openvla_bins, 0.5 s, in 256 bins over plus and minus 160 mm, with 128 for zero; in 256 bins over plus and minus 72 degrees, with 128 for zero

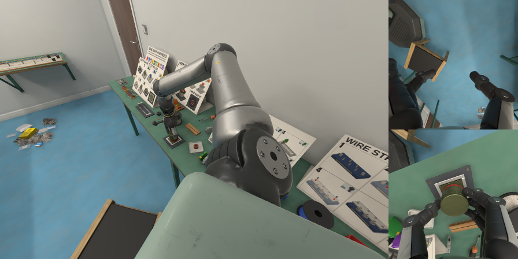R -126 25 849, 5 70 72, -43 -63 64, 48, tips 0 -32 145, 23 26 146, 0 34 147, -23 26 145. L -670 470 122, 2 71 71, -96 21 -18, 66, tips 0 42 141, 23 -102 129, 0 -42 143, -23 -102 129. Base. Head -63 43. Camera 661, 0 -73 -69

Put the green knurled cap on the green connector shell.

128 128 128 128 122 122 102 128 119 130 128 131 129 128 139 130 128 131 128 128 128 128 128 128 128 133 128 128 128 128 128 128 128 128 128 128 128 128 128 128 128 128 128
